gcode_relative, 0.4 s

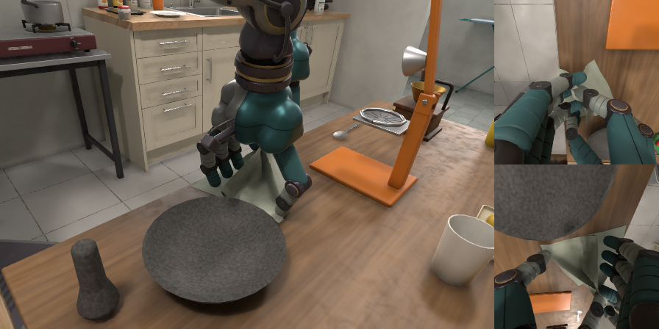R 904 -43 37, 2 20 -98, -76 64 12, 120, tips 0 -75 231, 37 73 234, 0 73 235, -37 73 234. L 930 88 87, -1 1 -100, 70 -71 -1, 0, tips 0 10 229, 37 9 228, 0 -16 237, -37 4 228. Camera 863 -561 399, 4 86 -52, 100 -1 7

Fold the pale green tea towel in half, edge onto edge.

T1 G91 G1 X7.1 Y-1.9 Z0.2 A0.0 B0.0 C0.0 S123.0
T1 M100 (thumb) 0.0 -1.0 0.3
